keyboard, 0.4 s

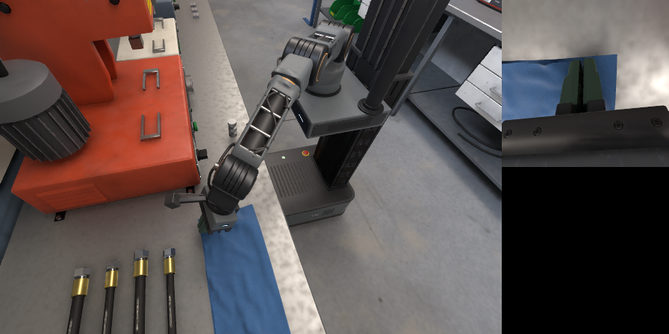R -103 553 231, -40 90 -16, -36 0 93, 3. Camera 578, 1 80 60, 100 -1 0

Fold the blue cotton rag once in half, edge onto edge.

> a1 f2 s1 z3
